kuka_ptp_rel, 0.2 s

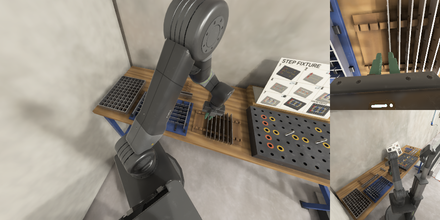R joints 81 40 94 0 46 -32, 66 -469 60, 0 0 -100, -76 -65 -1, 15. Torso joints 480. Base. Head -32 54. Camera -109 -41 659, 50 -30 -81, -52 -85 0

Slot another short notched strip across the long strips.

PTP_REL {A1 1.17, A2 1.62, A3 -1.00, A4 0.00, A5 -0.62, A6 -1.17}
